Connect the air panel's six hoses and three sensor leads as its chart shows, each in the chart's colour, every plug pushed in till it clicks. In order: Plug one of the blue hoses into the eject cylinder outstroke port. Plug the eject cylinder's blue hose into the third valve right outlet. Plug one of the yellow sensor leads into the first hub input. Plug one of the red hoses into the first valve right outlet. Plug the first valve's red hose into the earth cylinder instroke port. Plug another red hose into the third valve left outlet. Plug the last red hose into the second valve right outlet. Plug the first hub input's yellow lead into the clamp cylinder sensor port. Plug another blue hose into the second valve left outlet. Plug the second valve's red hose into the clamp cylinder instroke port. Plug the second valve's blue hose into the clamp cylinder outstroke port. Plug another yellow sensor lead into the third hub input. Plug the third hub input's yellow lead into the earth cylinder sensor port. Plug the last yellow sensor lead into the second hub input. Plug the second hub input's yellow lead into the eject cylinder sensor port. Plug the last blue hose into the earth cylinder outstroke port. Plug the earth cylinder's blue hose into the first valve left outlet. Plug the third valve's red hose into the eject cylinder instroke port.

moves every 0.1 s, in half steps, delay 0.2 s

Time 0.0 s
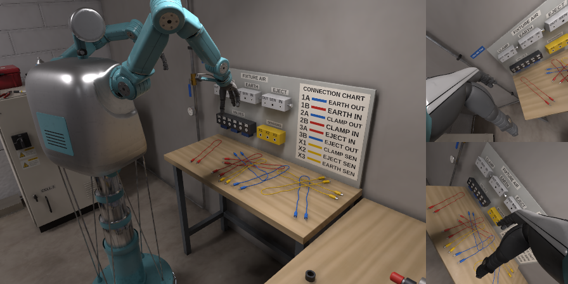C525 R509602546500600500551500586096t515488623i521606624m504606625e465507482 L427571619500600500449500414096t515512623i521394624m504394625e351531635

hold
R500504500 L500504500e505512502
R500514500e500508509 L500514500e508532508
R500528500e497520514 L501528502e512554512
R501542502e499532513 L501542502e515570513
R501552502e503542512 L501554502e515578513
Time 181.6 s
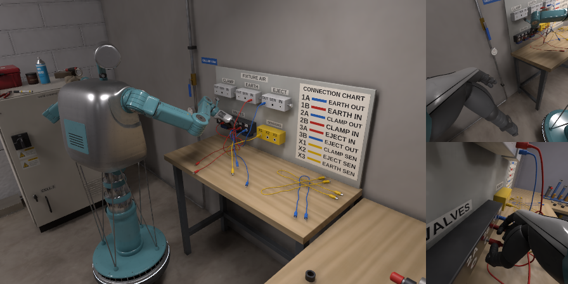C525 R519671664543584533564498423014t517527605i518567608m507544574e470638597 L321646716521591464413500450096t515512623i521394624m504394625e248637676

R500514500i500499500
R500512500i500499500
Rt501501500
R501508497i499500500
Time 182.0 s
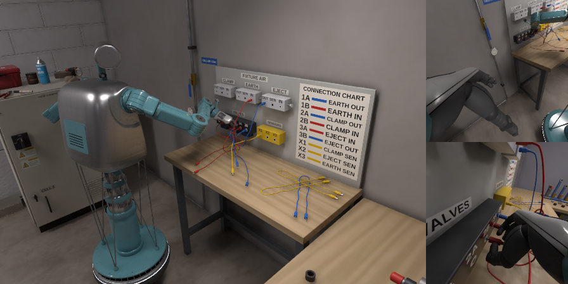C525 R518672664543584533564498423011t517528606i518564607m507544574e469639597 L321646716521591464413500450096t515512623i521394624m504394625e248637676

R501506497
hold
Rt500502500i500498501
Rt500505500i501496501
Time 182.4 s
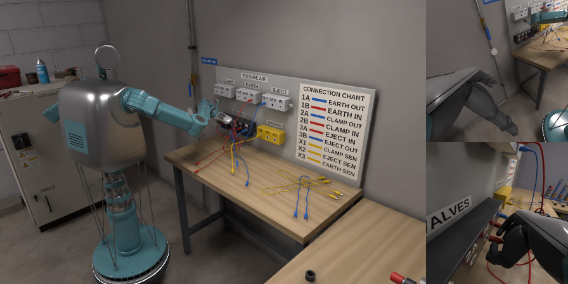C525 R518673664543584533564498423010t518529606i518563607m507544574e469639597 L321646716521591464413500450096t515512623i521394624m504394625e248637676

hold
Rt500503500i501495500
Rt500498500i500495500
Ri500495500
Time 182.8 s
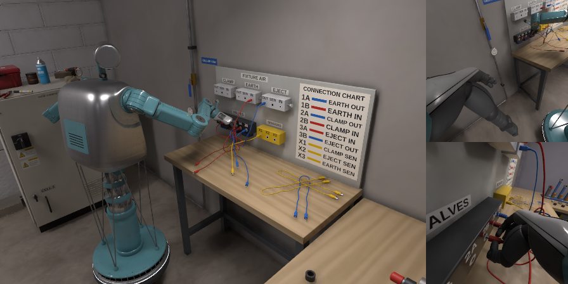C525 R518673664543584533564498423004t518532607i519559608m507544574e469639597 L321646716521591464413500450096t515512623i521394624m504394625e248637676

Rt500501499i500499499
Rt500506498i500498498m500500498
Rt501509496i501495496m500500497
Rt501509496i502493496m500500497
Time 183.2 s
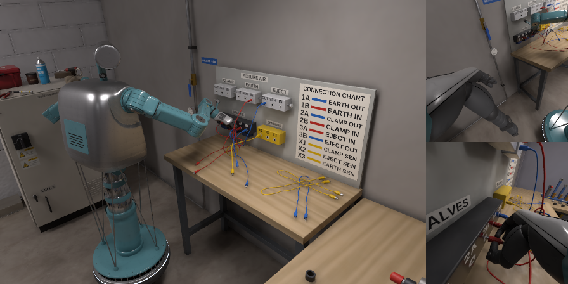C525 R519673664543584533564498423003t518532606i519556608m507544574e469639596 L321646716521591464413500450096t515512623i521394624m504394625e248637676

Rt501509496i502492496m500500497
Rm500500497
Rm500500497
Rm500500497
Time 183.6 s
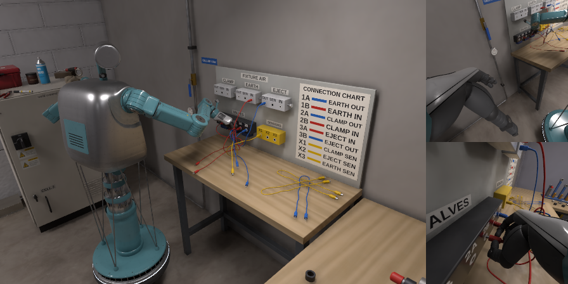C525 R518673664543584534564498423001t518534607i520556608m507544569e469639597 L321646716521591464413500450096t515512623i521394624m504394625e248637676

hold
Rm500500497
R501500502t501514492i501486492m500500497
R499498503t503522485i503480485
R498498505t503524484i504478483m500501498
Rt503525483i504477482
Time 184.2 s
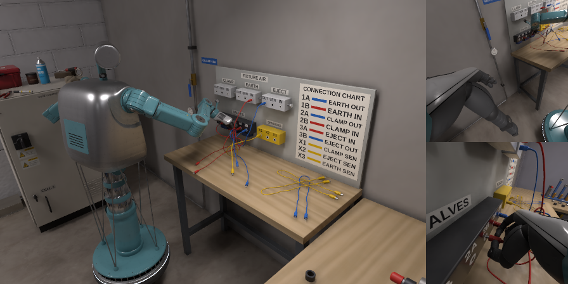C525 R518673664543584533564498423001t518534607i520556608m507544565e469639597 L321646716521591464413500450096t515512623i521394624m504394625e248637676

R502500504t503525483
R504500505
R506498508i506476481
R509498511
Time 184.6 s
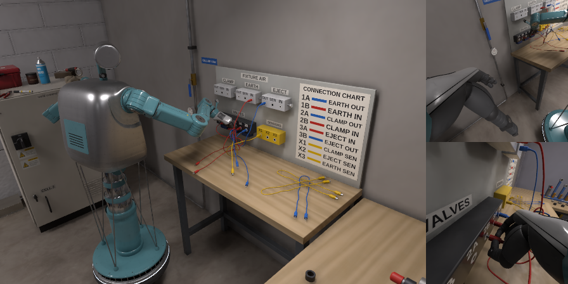C525 R518673665543584533564498423001t518535606i519556608m507545563e469639597 L321646716521591464413500450096t515512623i521394624m504394625e248637676

R512498512
R513496514
R514498516
R514498518
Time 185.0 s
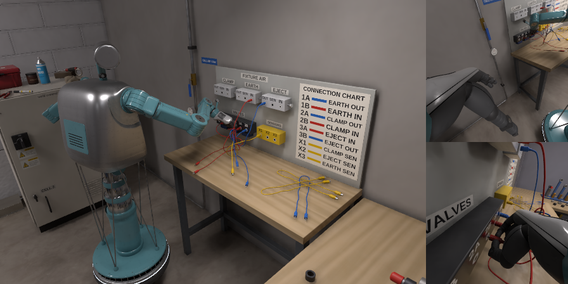C525 R518673665543584533564498423000t517535606i518556609m507545563e469639599 L321646715521591464413500450096t515512623i521394624m504394625e248637676

R514498518
hold
R510498513502498499500
hold
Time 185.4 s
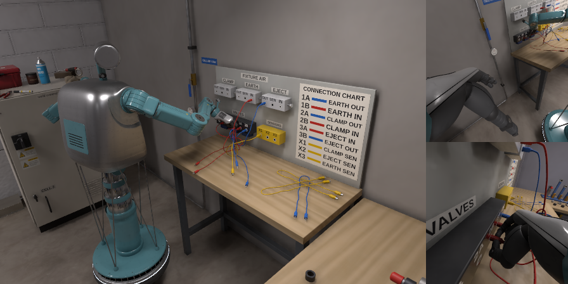C525 R519673666543584533564498423000t516536606i518556609m507545563e468639600 L321646715521591464413500450096t515512623i521394624m504394625e248637676

hold
R506500508
R503500503
R500502500
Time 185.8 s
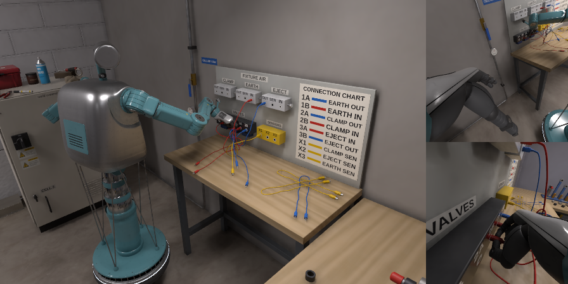C525 R519673666543584533564498423000t516536606i518556609m507545563e469639600 L321646715521591464413500450096t515512623i521394624m504394625e248637676

R497502497
R497504497
hold
hold
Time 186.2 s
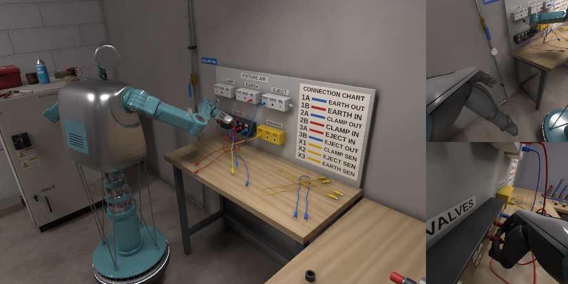C525 R519673666543584534564498423000t517535606i518556609m507545563e469639599 L321646716521591464413500450096t515512623i521394624m504394625e248637676

R500502500t502513493i503486492
R501500502t499500500i500499500
Rt500499500i500501500
Rt500498500i500502500
Rt500498499i500502499
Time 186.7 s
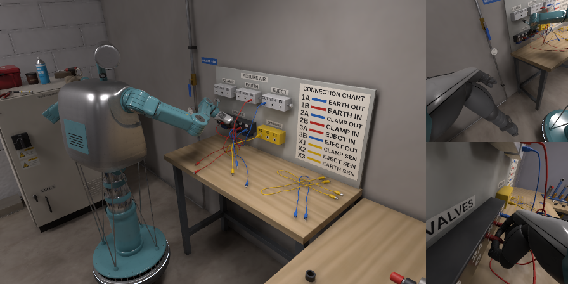C525 R519673666543584534564498423002t517534607i518557609m507545563e469639599 L321646716521591464413500450096t515512623i521394624m504394625e248637676

R502502499t500497500i500502500
Rt500494501i499507499m500499504
Rt500496500i499505499m500500506
Rt500499500m500500506
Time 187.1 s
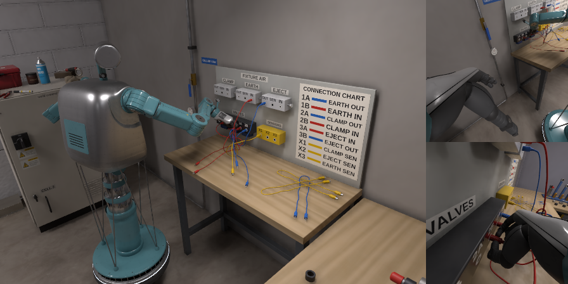C525 R519673666543584534564498423007t517530606i518561609m507545564e469639599 L321646716521591464413500450096t515512623i521394624m504394625e248637676

Rt500502500m500500506 Li499500500m500507500
Ri500500501m500499505 Li497500500m500533494
Ri500499500 Li495500500m501555473
Li495500500m502551457
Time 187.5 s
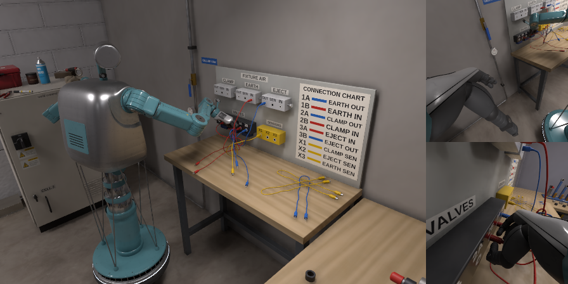C525 R519673666543584534564498423009t517530607i518563608m507544572e469639599 L321646716521591464413500450096t515512623i520394624m504406625e248637676

Rm500500501 Lm501528461
hold
Lm501503491
Lm501501494
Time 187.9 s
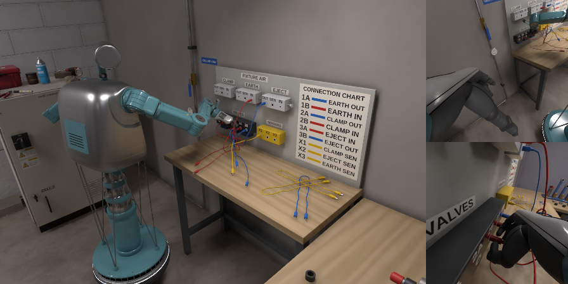C525 R519673666543584534564498423008t517530607i518563608m507544574e469639599 L321646716521591464413500450072t515512623i515395624m506456580e248637676

hold
R497498499
R497494497
R493486494
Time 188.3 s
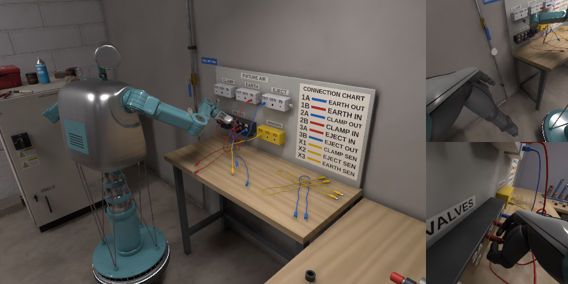C525 R519673666543584534564498423008t517530607i518563608m507544574e469639599 L321646716521591464413500450072t515512623i515395624m507457575e248637676

R490480493
R488474488500496500500e512488482
R485468485500492500500
R481462482500486500500
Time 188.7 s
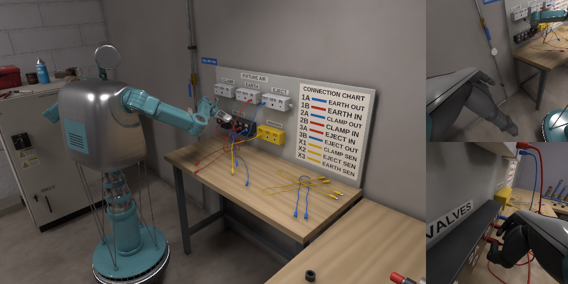C525 R517669665542584534565498424008t517530607i518563608m507544574e470638596 L321646716521591464413500450072t515512623i515395624m507457574e248637676

R481458482498480501500
R482456479499474503500
R482454479499470503500
R482452479499466503500
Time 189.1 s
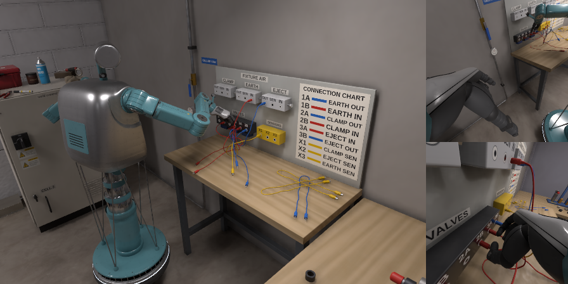C525 R513660661537584539575498434008t517530607i518563608m507544574e473635588 L321646716521591463413500450072t515512623i515395624m507457574e248637676

R482454479496462502500
R481454478496462502500
R481452478499462503500e513456435
R481452478499462503500e510452437
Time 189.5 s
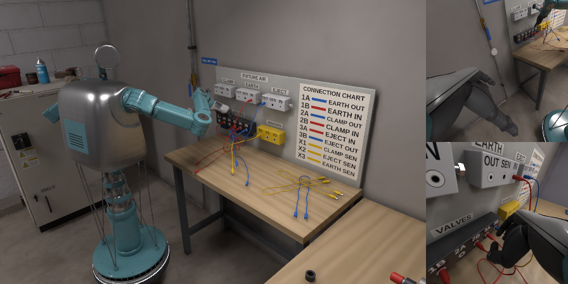C525 R509651657525585546589498455008t517530607i518563608m507544574e476629575 L321646716521591463413500450072t515512623i515395624m507457574e248637676

R482450479498462501500e506450439
R480452480498462501500
R480454478499462503500
R479458477499462503500
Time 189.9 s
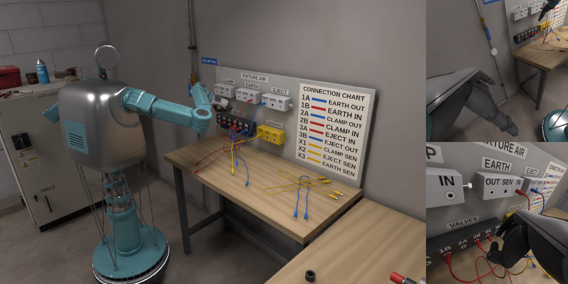C525 R504640652511586550598498481008t517530607i518563608m507544574e477619562 L321646716521591464413500450072t515512623i515395624m507457574e248637676

R478462475498462501500
R473468473498462501500
R469472470498464501500
R466478467496462502500
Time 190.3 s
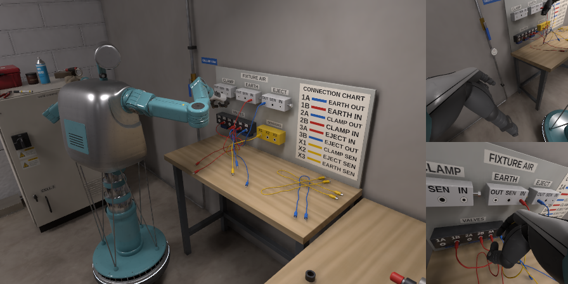C525 R499632647497587550600499509008t517530606i518563608m507544574e475606549 L321646716521591464413500450072t515512623i515395624m507457574e248637676

R465482465498462501500
R464484463498462501500
R464484463498462501500
R464486463497462499500
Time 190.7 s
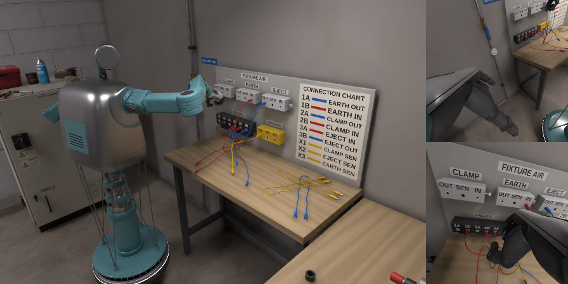C525 R491629640484588545593499535008t517530606i518563608m507544574e466587536 L321646716521591464413500450072t515512623i515395624m507457574e248637676

R465490465497462499500
R466496467498464501500
R469504468498464501500
R470516472497462499500
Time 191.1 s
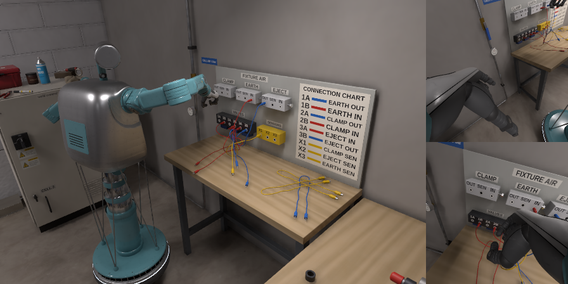C525 R483626632473589538581499559008t517530606i518563608m507544574e457577529 L321646716521591464413500450072t515512623i515395624m507457574e248637676

R471526473497460499500
R472534475497462499500
R472538475497462499500
R472540475499462498500
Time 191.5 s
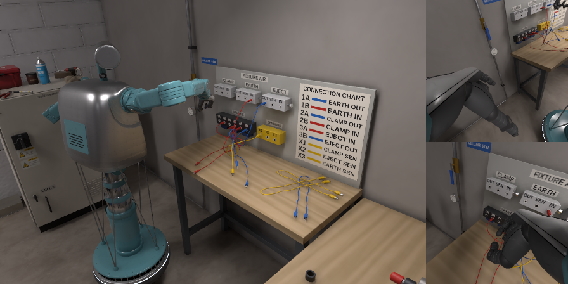C525 R476631626465589528562499578008t517530606i518563608m507544574e454579525 L321646716521591464413500450072t515512623i515395624m507457574e248637676

R473540477499460498500
R473538477499462498500
R475538478497464499500
R479532481497470499500
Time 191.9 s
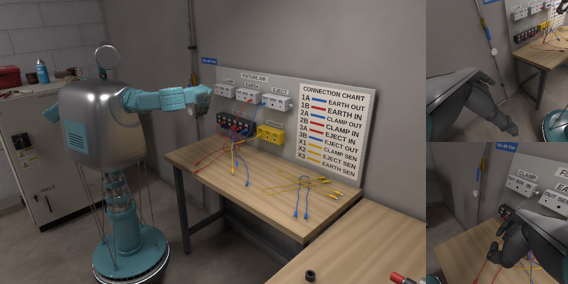C525 R470639621460590517538499592008t517530606i518563608m507544574e454584524 L321646716521591464413500450072t515512623i515395624m507457574e248637676

R482526484499476498500
R486518489499482498500
R490514493499488498500
R496508495498494501500
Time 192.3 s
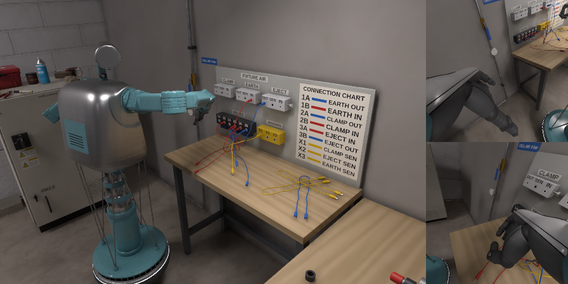C525 R466645617458591509521499598008t517530606i518563608m507544574e456587524 L321646716521591464413500450072t515512623i515395624m507457574e248637676

hold
hold
hold
B500499500
B499494498
